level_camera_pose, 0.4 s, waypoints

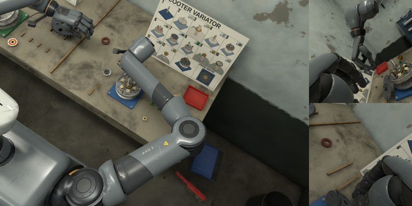R 79 952 589, -1 99 -13, 11 14 98, 0, tips 16 45 123, 24 53 125, 6 51 123, -13 40 62. L -137 920 667, 52 84 -13, -82 54 21, 31, tips 17 -23 123, 26 -70 124, 6 -71 125, -15 -71 121. Base. Camera 1106, 16 91 38, 99 -17 0
R520738397499599487511514598000t500500500i500500500m500500500r500500500 L466730417552584487418554521031t500500500i500500500m500500500r500500500 B500500500

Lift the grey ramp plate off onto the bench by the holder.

Rt502515493i499490496m500494497r500501496 L462730411552584487418554521031i500501500 B526500500
